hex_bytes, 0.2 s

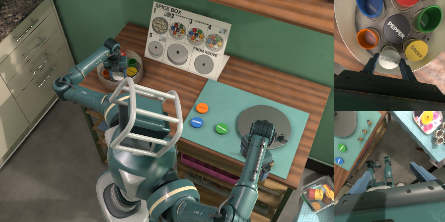R 248 1216 634, 0 100 0, 43 0 -90, 110. L -306 1482 1284, 0 100 0, 100 0 0, 57. Base. Camera 2348, -3 81 58, 100 4 0

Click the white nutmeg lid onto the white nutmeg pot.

80080080080080080000080480083A80080080092C800800800
